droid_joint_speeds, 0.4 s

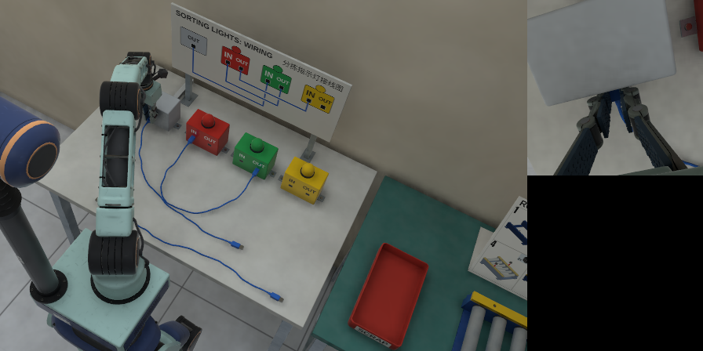R joints -30 55 -2 70 -2 50 31, 601 306 64, 11 0 -99, 0 -100 0, 14. Torso joints 378. Base. Camera -347 -420 1468, 55 16 -82, 45 -88 13

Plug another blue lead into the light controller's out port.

[0.00, 0.01, 0.00, -0.03, 0.00, 0.03, 0.00, 0.78, 0.000, 0.000, 0.000, 0.000]
